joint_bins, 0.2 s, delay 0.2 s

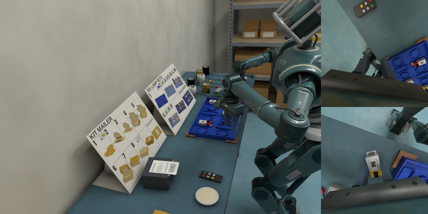R joints 43 64 -57 125 -111 92 25, 349 -264 823, 0 0 -100, -51 86 0, 33. L joints 75 85 -63 132 -83 100 92, 310 335 973, 0 0 -100, 70 -71 0, 39. Torso joints 353. Base. Camera 178 1319 1605, 37 -80 -47, -92 -37 -10

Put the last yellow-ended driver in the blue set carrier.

133 129 131 131 134 133 121 63 128 128 128 128 128 128 128 90 128 128 128 128
